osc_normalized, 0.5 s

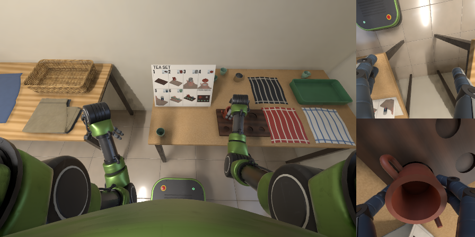R 606 -350 819, 0 1 -100, -86 51 0, 71, tips 0 -45 145, 12 42 146, -12 44 147. L 376 373 984, 0 0 -100, 26 97 0, 126, tips 0 75 145, 12 -74 147, -12 -74 147. Base. Camera 99 1 1645, 48 1 -88, 2 -100 0

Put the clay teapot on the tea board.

[0.000, 0.000, -0.033, 0.000, 0.000, 0.000, 0.11, 0.000, 0.000, 0.000, 0.000, 0.000, 0.000, 0.000, 0.000, 0.000, 0.000, 0.000, 0.000, 0.000, 0.000, 0.000, -1.00, 0.000, 0.000, 0.000, 0.000, 0.000, 0.000, 0.000, 0.000, 0.000, 0.000, 0.000, 0.000]
